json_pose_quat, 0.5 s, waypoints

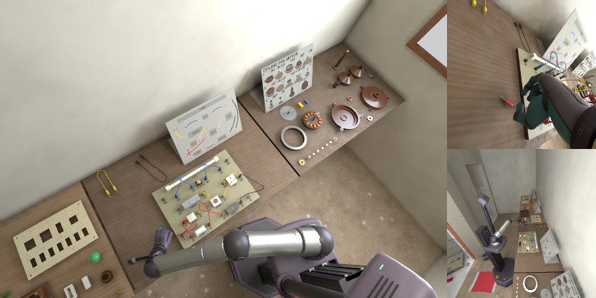R 282 599 63, -2 -11 -99, 97 -26 0, 9, tips 18 30 106, 18 64 107, 7 44 74, -10 40 66, -21 39 60. Base. Camera 162 458 1323, 35 -21 -91, -32 -94 9
{"arm": {"position": [0.282, 0.599, 0.063], "rotation": [0.035, 0.791, 0.609, -0.042], "gripper": 0.009, "thumb": [0.018, 0.030, 0.106], "index": [0.018, 0.064, 0.107], "middle": [0.007, 0.044, 0.074], "ring": [-0.010, 0.040, 0.066], "little": [-0.021, 0.039, 0.060]}, "base": [0.000, 0.000, 0.000]}

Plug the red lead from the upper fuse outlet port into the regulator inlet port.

{"arm": {"position": [0.286, 0.591, 0.031], "rotation": [-0.012, 0.828, 0.560, 0.021], "gripper": 0.010, "index": [0.017, 0.064, 0.107]}}
